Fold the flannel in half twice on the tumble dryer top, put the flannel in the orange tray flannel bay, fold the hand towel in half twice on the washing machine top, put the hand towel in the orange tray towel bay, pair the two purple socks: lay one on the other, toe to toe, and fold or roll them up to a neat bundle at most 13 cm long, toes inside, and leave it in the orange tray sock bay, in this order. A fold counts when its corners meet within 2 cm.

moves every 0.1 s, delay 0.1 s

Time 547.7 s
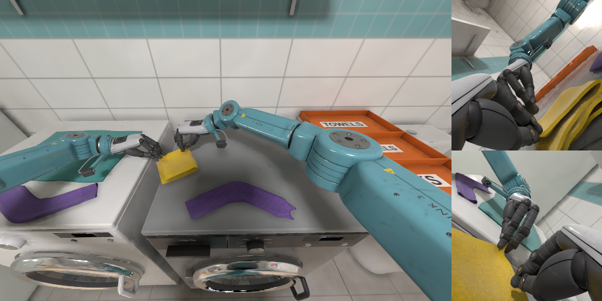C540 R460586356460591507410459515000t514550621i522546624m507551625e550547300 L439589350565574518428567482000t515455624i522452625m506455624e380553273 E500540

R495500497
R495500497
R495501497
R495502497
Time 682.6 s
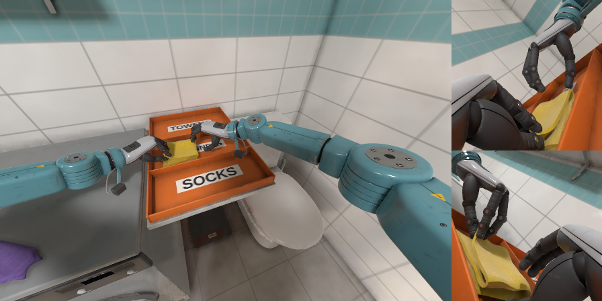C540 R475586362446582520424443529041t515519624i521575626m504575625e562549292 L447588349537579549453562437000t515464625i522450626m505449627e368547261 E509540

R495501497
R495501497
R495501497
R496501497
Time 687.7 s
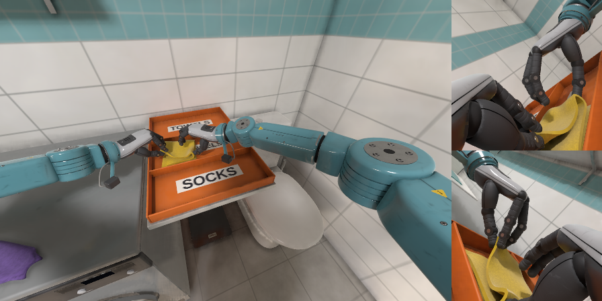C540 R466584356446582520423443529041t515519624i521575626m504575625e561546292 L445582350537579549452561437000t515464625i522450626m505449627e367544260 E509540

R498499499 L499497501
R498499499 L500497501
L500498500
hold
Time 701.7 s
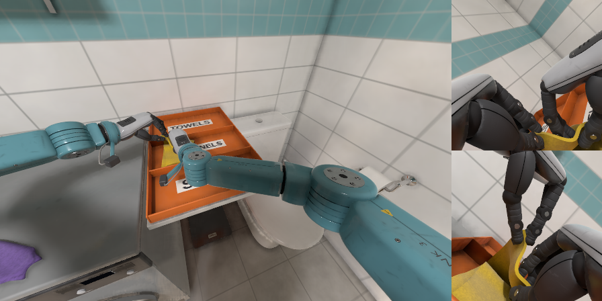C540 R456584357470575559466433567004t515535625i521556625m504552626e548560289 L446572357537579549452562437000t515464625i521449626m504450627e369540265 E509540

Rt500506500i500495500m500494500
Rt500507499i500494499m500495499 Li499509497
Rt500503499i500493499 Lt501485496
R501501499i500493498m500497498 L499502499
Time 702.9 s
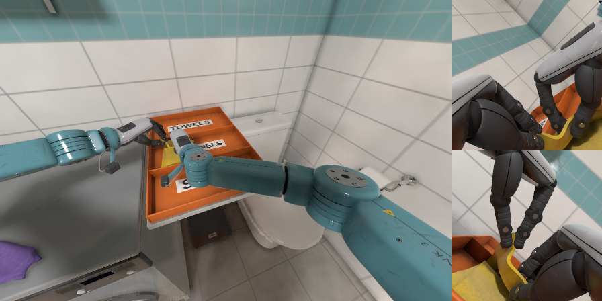C540 R457584356470575559467433567001t515535626i521552625m504551627e549560289 L445576355537579550452562437000t514465626i521451625m504449627e369542263 E509540

R502500499501500499500 L501505497
R502500499 L501504497
R502500499 L500505497
L501505497
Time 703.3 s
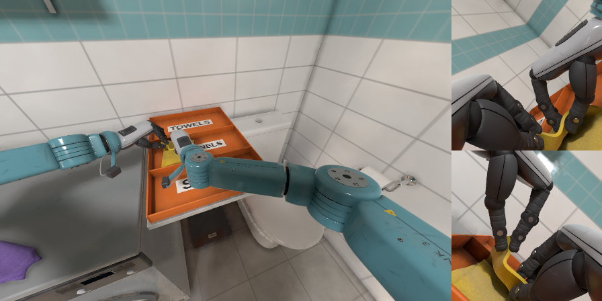C540 R457584356470574560466433566001t515535626i521552625m504551627e550560290 L446578354537579550452562437000t514465626i521451625m504449627e368543263 E509540

R502500499 L501505497
R502500499 L501504496
R502500499 L501504496
R502500499 L501505497
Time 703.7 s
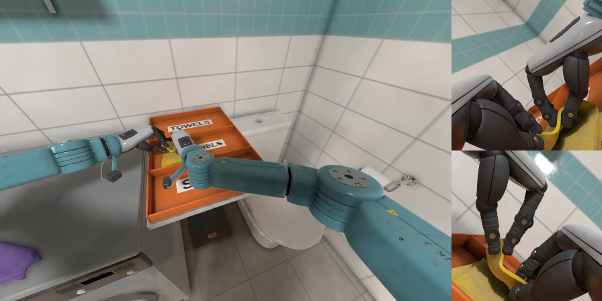C540 R458585356470574560466433566001t515535626i521552625m504551627e551560290 L446580352537579549452562437000t514465626i521451625m504449627e368544262 E509540

R502501499 L501505497
L502505497
R501500499 L502505497
R502500499 L502505497
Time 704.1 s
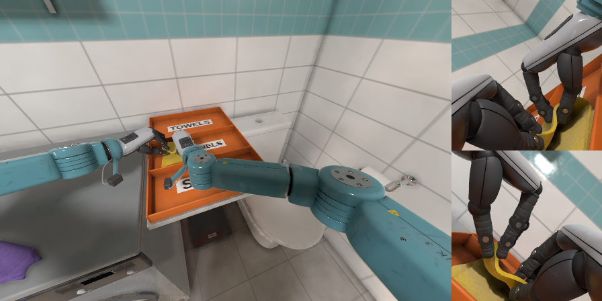C540 R459585355470574560466433566001t515535626i521552625m504551627e552560290 L447582351537579550452562437000t514465626i521451625m504449627e368545261 E509540

R502500499 L501504496
R502501499 L501504496
R502501499 L502504497
R502501500 L502504497
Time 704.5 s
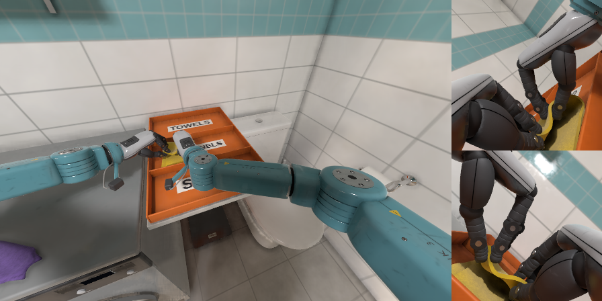C540 R460585355470574560466433566001t515535626i521552625m504551627e553561290 L447584350537579550452562437000t514465626i521451625m504449627e368546261 E509540

R502501500 L502505497
R502500499 L501504498
R502500499 L501503498
R501500500
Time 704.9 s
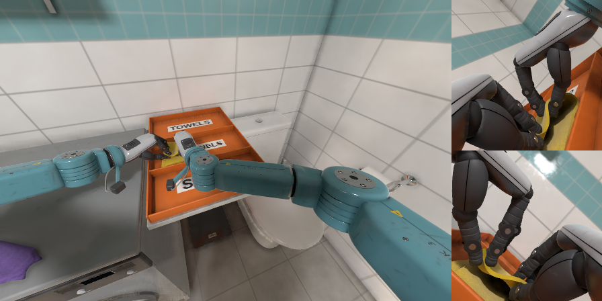C540 R461585355470574560466433566001t515535626i521552625m504551627e554561290 L448585348537579550452562437000t514465626i521451625m504449627e368547261 E509540

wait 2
L500501500
hold
R501500500 L500502500
R501501500 L500502500
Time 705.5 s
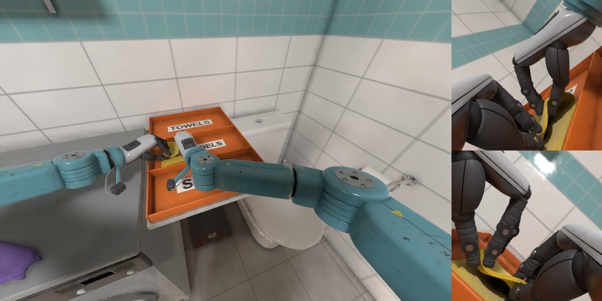C540 R461585355470574560466433566001t515535626i521552625m504551627e554561290 L448586348537579549452562437000t514465626i521451625m504450627e368547261 E509540

L501503500
R501501500499500501500 L501503500499500500500
R502501500 L501503500
L501503500
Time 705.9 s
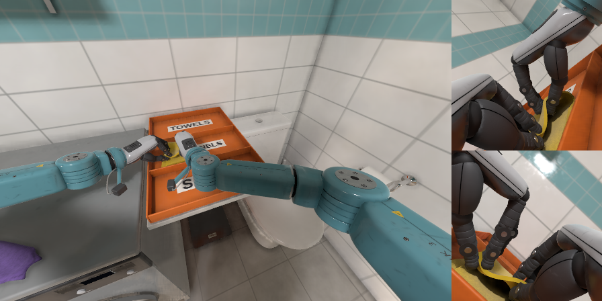C540 R461586355470575559466433567001t515535626i521552625m504551627e555561289 L448587348537579549452561437000t514465626i521451625m504450627e368547261 E509540

R502500500 L500503500
R502501500 L500503501
hold
L500502500
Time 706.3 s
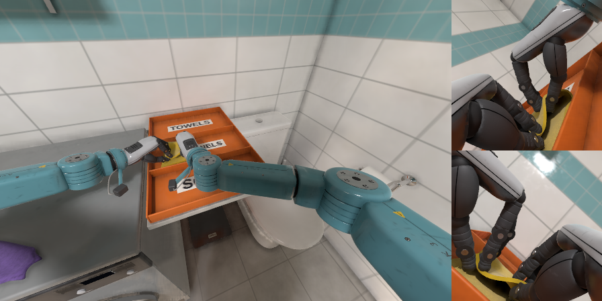C540 R462586355470575559466433567001t515535626i521552625m504551627e555562289 L449588349537579549452561437000t514465626i521451625m504449627e368548262 E509540

R501500500 L500502500
hold
hold
hold
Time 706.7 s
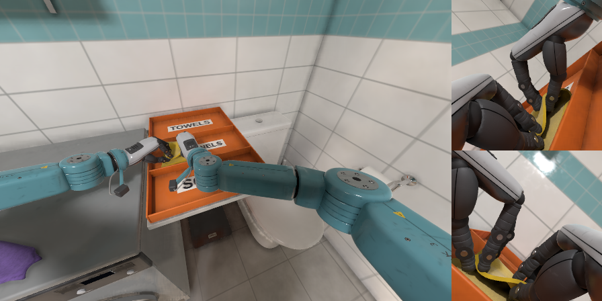C540 R462586354470575559466433567001t515535626i521552625m504551627e555562289 L449589349537579549452561437000t514465626i521451625m504449627e368548262 E509540

R503498500t501512497i500496499m501495497
R505497500t501504498i500504500m500504498 L500500500
Rt500493499i500515501m500516501
Rt500488499i500521501m500518499
Rt499486499i500515499m500515499
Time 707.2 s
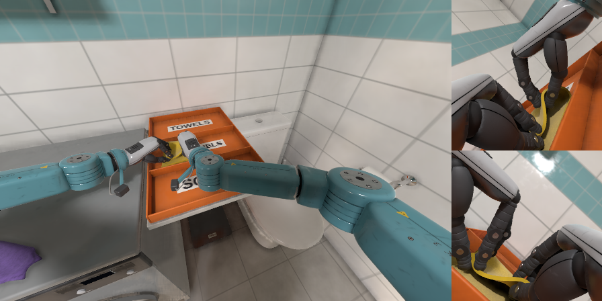C540 R463585355470575559467433567010t516534625i521560626m504559627e557561290 L449588349537579549452561437000t515465626i521451625m504449627e368548262 E509540

R500500499t500492500i500506499
hold
R500500500
hold
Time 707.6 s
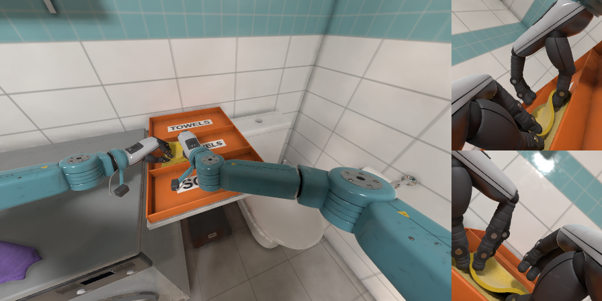C540 R463585354470575559467433567032t515523625i521570625m504570625e557561289 L449589349537579549452561437000t515465626i521451625m504449627e368548262 E509540

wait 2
R500500499
R500500497
R501500496501500500500
R502500495
R502500495e504498501
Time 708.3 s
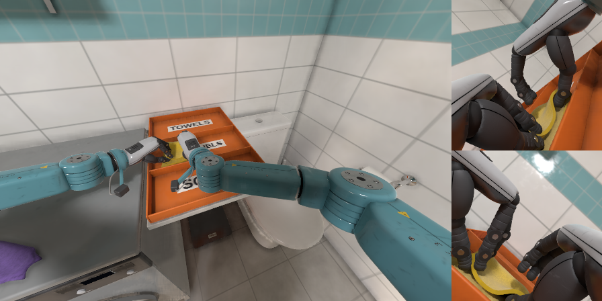C540 R463585353470574560466433566032t515523625i521570625m504570625e558562289 L449588349537579549452561437000t515465626i521451625m504449627e368548262 E509540

R502499495
R502499495
R501498494
R501497495
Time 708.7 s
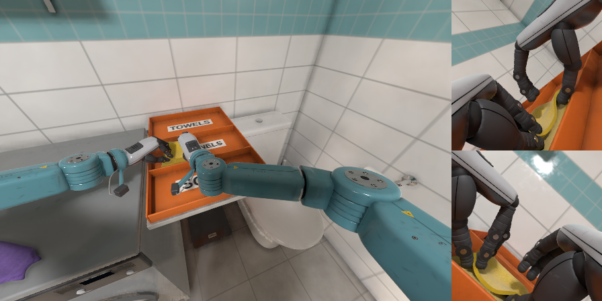C540 R464584351470574560466433566031t515523625i521570625m504570625e559561290 L449588348537579549452561437000t515465626i521451625m504449627e368548262 E509540

R501496496
R501495497
R501494498
R501494498
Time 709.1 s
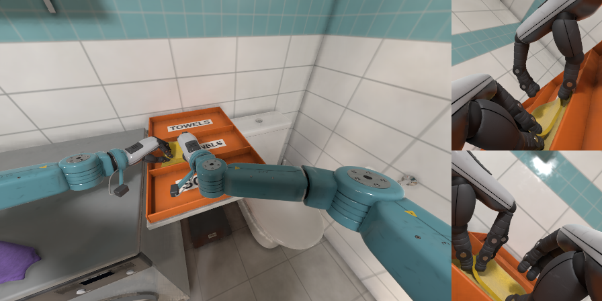C540 R465583349470574560466433566031t515523625i521570625m504570625e560560290 L449588348537579549452561437000t515465626i521451625m504449627e368548262 E509540

R501494499
R500495500
R500495500
R500494500
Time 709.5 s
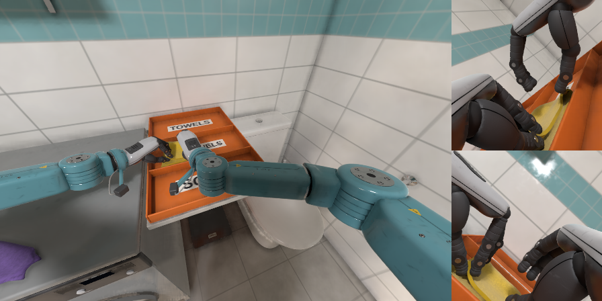C540 R465580349470574560466433566031t515523625i521570625m504570625e560559290 L449588348537579549452561437000t515465626i521451625m504449627e368548262 E509540

R500495500
R500496500
hold
hold
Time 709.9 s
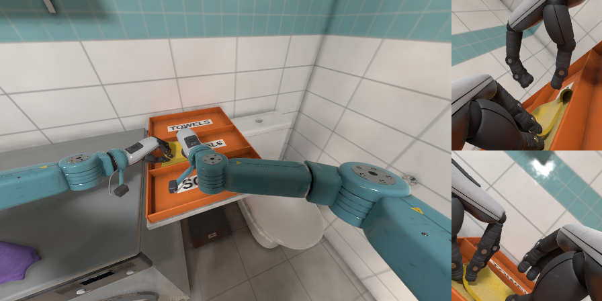C540 R465578349470574560467433566031t515523625i521570625m504570625e560558290 L449588348537579549452561437000t515465626i521451625m504449627e368548262 E509540

R500500500
R499500502
R497501504
R493502506500499500500e493497501
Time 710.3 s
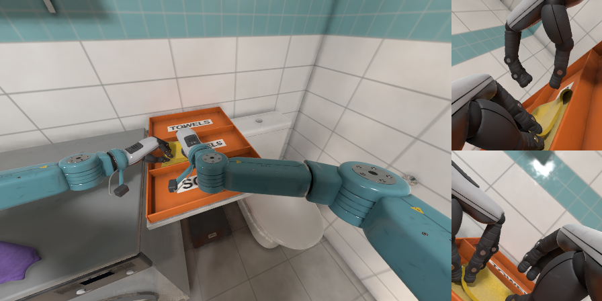C540 R464578349470574560466433566031t515523625i521570625m504570625e560558290 L449588348537579549452561437000t515465626i521451625m504449627e368548262 E509540

R491504508
R491505508
R492507507
R493508506
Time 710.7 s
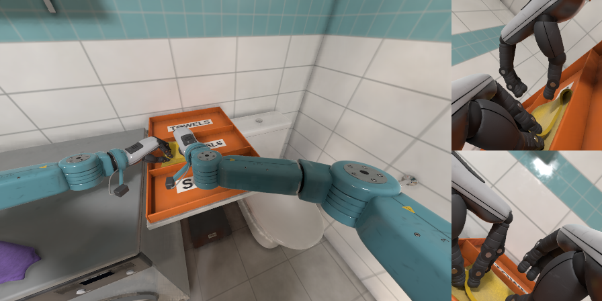C540 R461581353469574560466433566031t515523625i521570625m504570625e555558290 L449588348537579549452561437000t515465626i521451625m504449627e368548262 E509540

R493509505
R495508504
R496506502
hold
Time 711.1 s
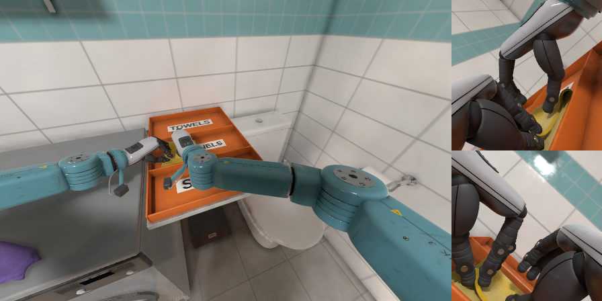C540 R458584354469574560466433566031t515523625i521570625m504570625e552560290 L449588348537579549452561437000t515465626i521451625m504449627e368548262 E509540

hold
R500500500
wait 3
R500501501
R500502501
R499503500499500500500
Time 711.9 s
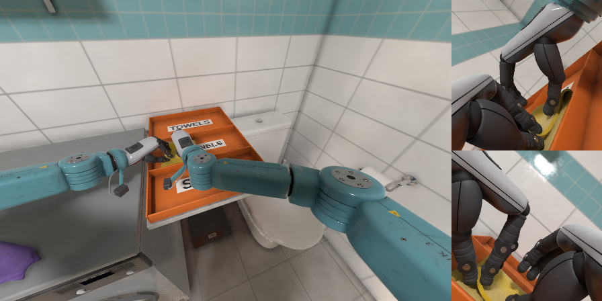C540 R458584355469574560466433566031t515523625i521570625m504570625e552561289 L449588348537579549452561437000t515465626i521451625m504449627e368548262 E509540

R499503500
R499503501
R500503501500501500500
R500503500
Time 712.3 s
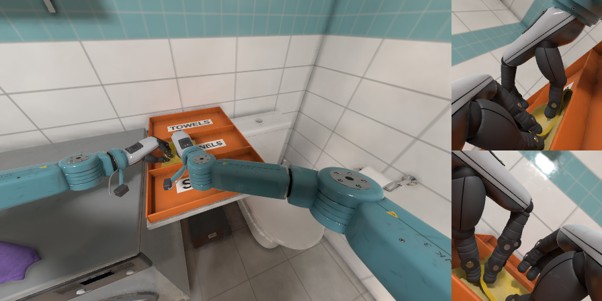C540 R458586355469574559466433566031t515523625i521570625m504570625e551561289 L449588348537579549452561437000t515465626i521451625m504449627e368548262 E509540

R500503500
hold
hold
hold
L500498500t501486496i499506498m501505498
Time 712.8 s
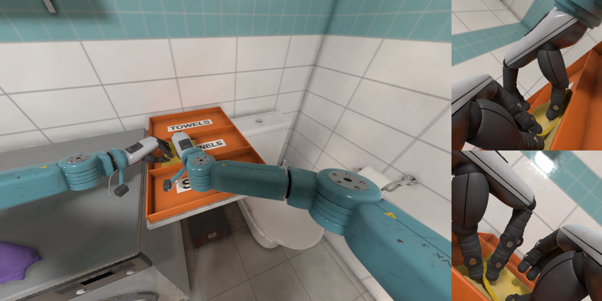C540 R458586355470575559467433567031t515524625i521570625m504570625e551562289 L449588348537579549452561437000t515465626i521451625m504449627e368548262 E509540

L500496500t501494498i500497500m500497499
L500496500t501503498i500488501m500489499
Rt500500499 Lt501506498i500485501m500489498
Lt501508499i500486500m500487499
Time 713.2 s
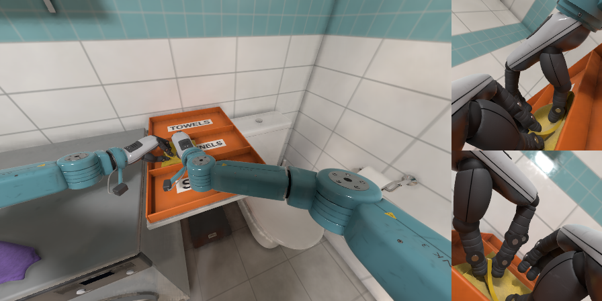C540 R458586355470575559467433567031t515524624i521570625m504570625e551562289 L449587348537579549452561437009t515466624i521443626m504441625e368547262 E509540

Lt500506500i500491499m500494500
Lt500502500i500497499
hold
Rt499499501
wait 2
Rt500499501
